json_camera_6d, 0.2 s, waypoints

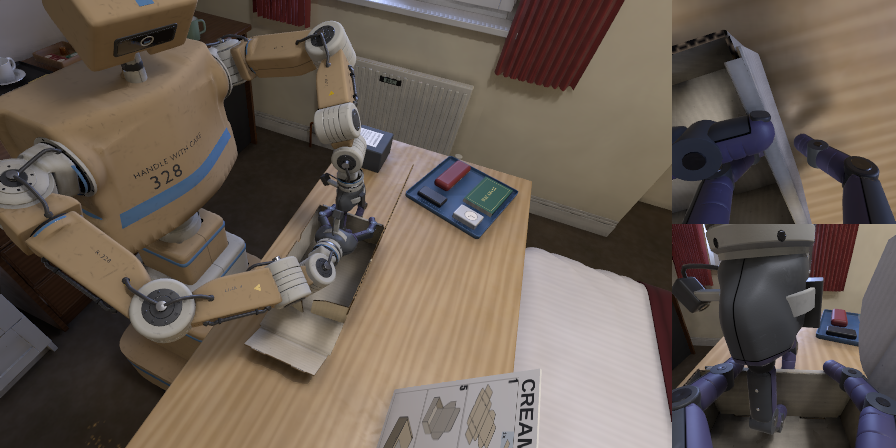R 40 -22 910, 36 -51 78, 92 32 -21, 79, tips 0 -48 146, 0 47 147. L 40 9 956, 5 67 74, 60 -61 51, 15, tips 0 18 145, 0 -13 146. Base. Camera 736, 7 -68 -73
{"right": {"position": [0.040, -0.022, 0.910], "rotation": [0.147, -0.798, -0.584, 0.922, 0.325, -0.211], "gripper": 0.079, "thumb": [0.000, -0.048, 0.146], "index": [0.000, 0.047, 0.147]}, "left": {"position": [0.040, 0.009, 0.956], "rotation": [-0.799, -0.415, 0.435, 0.599, -0.615, 0.513], "gripper": 0.015, "thumb": [0.000, 0.018, 0.145], "index": [0.000, -0.013, 0.146]}, "base": [0.000, 0.000, 0.000]}

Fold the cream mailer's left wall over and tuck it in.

{"right": {"position": [0.038, -0.014, 0.918], "rotation": [0.156, -0.805, -0.573, 0.921, 0.328, -0.210], "gripper": 0.079, "thumb": [0.000, -0.050, 0.146], "index": [0.000, 0.046, 0.147]}, "left": {"position": [0.042, 0.008, 0.956], "rotation": [-0.796, -0.419, 0.437, 0.603, -0.611, 0.513], "gripper": 0.011, "thumb": [0.000, 0.019, 0.145], "index": [0.000, -0.010, 0.145]}, "base": [0.000, 0.000, 0.000]}
